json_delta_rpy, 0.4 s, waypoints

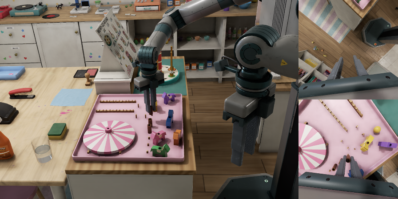R 550 -178 833, 0 0 -100, -88 -48 0, 17. L 397 474 1094, 0 0 -100, -78 -63 0, 42. Base. Camera 647 1000 1570, -7 -86 -50, -99 11 -5

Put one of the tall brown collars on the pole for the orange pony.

{"right": {"position": {"x": -20.1, "y": -58.0, "z": 76.5}, "rotation": {"roll": 0.3, "pitch": 0.3, "yaw": 0.6}, "grip": 0.00}, "left": {"position": {"x": -0.1, "y": 0.1, "z": -0.1}}}
